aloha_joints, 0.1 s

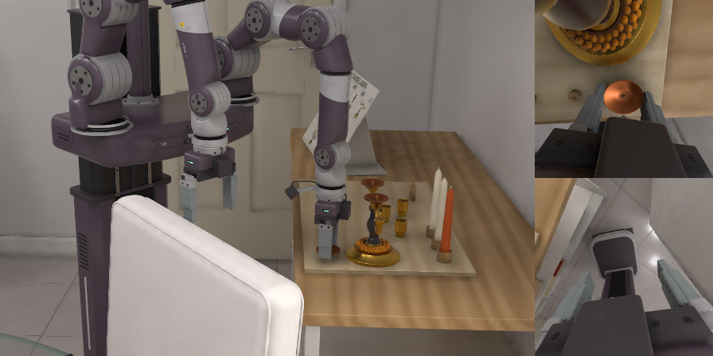R joints -14 12 34 119 0 15 14, 328 -123 196, 0 0 -100, 0 -100 0, 94. L joints -1 50 28 101 5 0 24, 383 185 37, 0 0 -100, 47 -88 0, 53. Torso joints 809. Base. Camera 1423 -1092 751, -66 68 -32, 71 70 2
[-0.013, 0.876, 0.495, 1.763, 0.084, 0.005, 0.423, 0.57, -0.242, 0.211, 0.592, 2.082, -0.001, 0.258, 0.242, 1.00, 0.809, 0.000, 0.000, 0.000]

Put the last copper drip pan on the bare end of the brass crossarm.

[-0.013, 0.847, 0.463, 1.809, 0.061, 0.021, 0.445, 0.46, -0.242, 0.211, 0.592, 2.082, 0.000, 0.257, 0.242, 1.00, 0.809, 0.000, 0.000, 0.000]
